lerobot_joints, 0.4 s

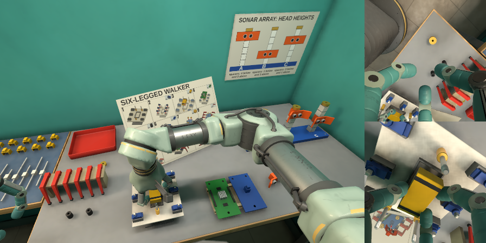R joints 79 14 -88 110 -146 115 148, 431 5 84, 14 -1 -99, 1 100 0, 36, tips 0 -32 147, 19 12 145, -19 13 145. L joints 80 63 -58 133 -132 141 86, 344 294 224, 0 0 -100, 36 93 0, 28, tips 0 23 147, 19 -11 147, -19 -11 147. Torso joints 356. Base. Head -13 38. Camera 110 -18 603, 76 -18 -62, -23 -97 0
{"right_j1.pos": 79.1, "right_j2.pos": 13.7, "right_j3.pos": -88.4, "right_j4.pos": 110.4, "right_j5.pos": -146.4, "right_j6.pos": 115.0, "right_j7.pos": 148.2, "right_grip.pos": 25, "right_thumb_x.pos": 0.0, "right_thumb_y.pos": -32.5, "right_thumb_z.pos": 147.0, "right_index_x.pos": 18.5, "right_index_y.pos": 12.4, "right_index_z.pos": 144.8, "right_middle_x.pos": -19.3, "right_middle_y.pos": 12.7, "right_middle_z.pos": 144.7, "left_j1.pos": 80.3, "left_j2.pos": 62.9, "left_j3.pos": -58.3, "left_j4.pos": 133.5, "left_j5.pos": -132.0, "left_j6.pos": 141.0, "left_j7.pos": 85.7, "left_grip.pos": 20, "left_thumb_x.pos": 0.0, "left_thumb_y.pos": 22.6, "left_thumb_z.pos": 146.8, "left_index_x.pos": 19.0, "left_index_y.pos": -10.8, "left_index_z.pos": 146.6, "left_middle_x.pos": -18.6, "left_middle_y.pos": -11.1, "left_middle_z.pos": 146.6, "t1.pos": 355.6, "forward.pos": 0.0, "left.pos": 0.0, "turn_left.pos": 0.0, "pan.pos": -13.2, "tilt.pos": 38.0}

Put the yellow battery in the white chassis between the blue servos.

{"right_j1.pos": 79.2, "right_j2.pos": 14.1, "right_j3.pos": -88.4, "right_j4.pos": 110.8, "right_j5.pos": -146.4, "right_j6.pos": 115.1, "right_j7.pos": 148.3, "right_grip.pos": 15, "right_thumb_x.pos": 0.0, "right_thumb_y.pos": -21.3, "right_thumb_z.pos": 143.8, "right_index_x.pos": 18.3, "right_index_y.pos": 4.7, "right_index_z.pos": 143.1, "right_middle_x.pos": -19.1, "right_middle_y.pos": 5.7, "right_middle_z.pos": 143.5, "left_j1.pos": 80.3, "left_j2.pos": 62.9, "left_j3.pos": -58.4, "left_j4.pos": 133.5, "left_j5.pos": -132.0, "left_j6.pos": 141.1, "left_j7.pos": 85.8, "left_grip.pos": 20, "left_thumb_x.pos": 0.0, "left_thumb_y.pos": 23.1, "left_thumb_z.pos": 147.0, "left_index_x.pos": 18.8, "left_index_y.pos": -11.5, "left_index_z.pos": 146.3, "left_middle_x.pos": -18.8, "left_middle_y.pos": -11.1, "left_middle_z.pos": 146.5, "t1.pos": 355.6, "forward.pos": 0.1, "left.pos": 0.1, "turn_left.pos": 0.0, "pan.pos": -13.3, "tilt.pos": 38.0}
